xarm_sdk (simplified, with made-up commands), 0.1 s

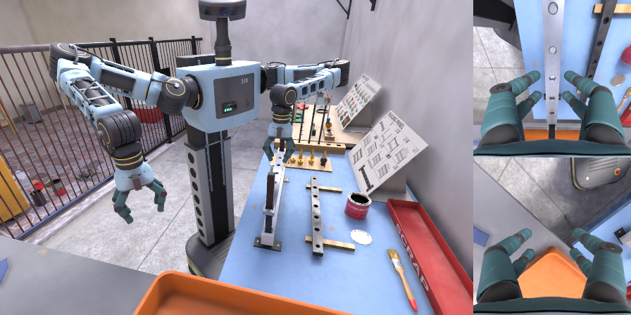R 272 -459 230, 0 1 -100, 18 98 1, 59, tips 19 -38 131, 19 37 131, -19 37 131, -19 -37 131. L 314 25 220, 1 -4 -100, 83 56 -1, 34, tips 19 26 132, 19 -25 131, -19 -25 131, -19 25 131. Base. Camera 784 -570 618, -67 57 -47, 66 75 -3
right.set_servo_cartesian([271.7, -458.8, 229.6, 179.7, -0.1, 169.6])
right.set_gripper_position(449)
right.move_thumb(18.6, -37.8, 131.4)
right.move_index(18.6, 37.4, 131.3)
right.move_middle(-18.6, 37.4, 131.3)
right.move_ring(-18.6, -37.4, 131.3)
left.set_servo_cartesian([314.2, 25.4, 220.2, -179.4, 2.2, 123.9])
left.set_gripper_position(262)
left.move_thumb(18.7, 25.5, 131.5)
left.move_index(18.6, -25.2, 131.1)
left.move_middle(-18.6, -25.0, 131.1)
left.move_ring(-18.6, 25.0, 131.3)
base.move(0.0, 0.0, 0.0)

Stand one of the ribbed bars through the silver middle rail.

right.set_servo_cartesian([271.8, -458.6, 229.7, 179.8, -0.1, 169.6])
right.set_gripper_position(451)
right.move_thumb(18.6, -38.0, 131.4)
right.move_index(18.6, 37.8, 131.3)
right.move_middle(-18.6, 37.8, 131.3)
right.move_ring(-18.6, -37.8, 131.3)
left.set_servo_cartesian([313.9, 25.6, 231.0, -179.3, 2.1, 123.8])
left.set_gripper_position(134)
left.move_thumb(18.7, 19.7, 129.9)
left.move_index(18.6, -18.4, 128.8)
left.move_middle(-18.6, -17.2, 129.1)
left.move_ring(-18.6, 17.2, 129.3)
base.move(-0.2, 0.1, 0.0)
